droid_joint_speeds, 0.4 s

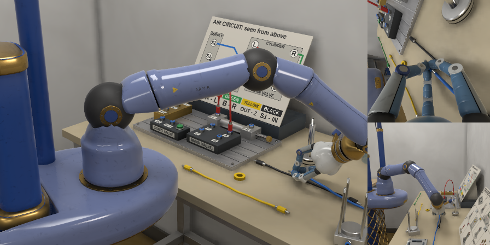R joints 19 72 -12 57 47 93 33, 564 -67 33, -19 75 -63, 16 -61 -77, 2, tips 0 -5 144, 9 3 145, -12 4 144. Torso joints 580. Base. Camera -334 -1049 731, 44 80 -40, 87 -48 0

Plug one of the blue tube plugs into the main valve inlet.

[-0.56, -0.99, -0.23, 1.52, -0.05, -0.84, -0.21, 1.00, 0.000, 0.000, 0.000, 0.000, 0.000, 0.000, 0.000, 0.000, 0.000, -0.001, 0.000, 0.000, 0.000]
